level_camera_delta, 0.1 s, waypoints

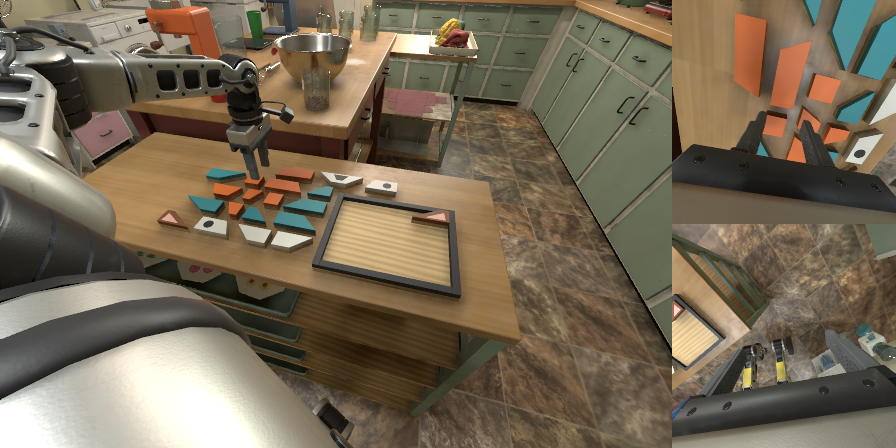R 460 124 113, 0 100 0, 78 0 -63, 110. L -187 372 551, 0 100 0, -24 0 -97, 47. Base. Head 39 46. Camera 437, 0 72 70, 100 0 0

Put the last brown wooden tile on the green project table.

R500499500 L596502467499500499500 B500500500 E499500
